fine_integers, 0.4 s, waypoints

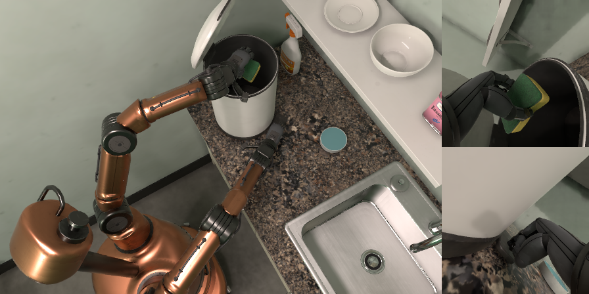R 700 221 23, 46 34 -82, 71 41 57, 0, tips 18 37 68, 15 40 104, 5 36 62, -9 34 56. L 631 331 367, 27 28 -92, -82 -44 -37, 49, tips 13 -6 105, 17 -68 105, 3 -68 105, -11 -65 102. Camera 327 -276 1354, 10 37 -92, 88 -47 -10
69978,22110,2275,13696,24234,7949,0,1803,3701,6780,1453,3956,10429,487,3632,6229,-872,3364,5565,63105,33092,36673,-23784,13826,-1321,4915,1346,-631,10453,1723,-6846,10530,331,-6767,10510,-1094,-6479,10215

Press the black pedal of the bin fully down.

69884,22029,900,13740,24391,7688,0,1802,3737,6791,1501,3615,10275,484,3638,6296,-875,3330,5605,62928,33643,33695,-23778,13852,-1322,3439,1244,-1131,10453,1727,-6653,10524,343,-6613,10440,-1070,-6295,10256
